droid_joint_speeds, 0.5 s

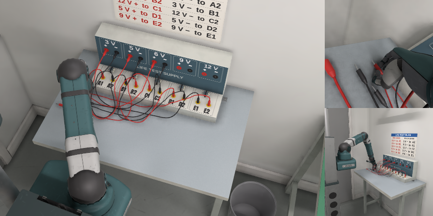R joints -31 63 92 -13 8, 578 338 -5, -3 8 -100, 91 42 0, 3, tips 18 34 106, 18 60 107, 6 43 74. Torso joints 706. Base. Camera -316 -374 1517, 52 20 -83, 36 -93 0

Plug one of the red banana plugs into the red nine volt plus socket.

[0.00, 0.00, 0.00, 0.00, 0.00, 1.00, 0.003, 0.024, -0.013, 0.006, -0.022, -0.012, 0.000, 0.000, -0.005, 0.000, 0.000, 0.000, 0.000]
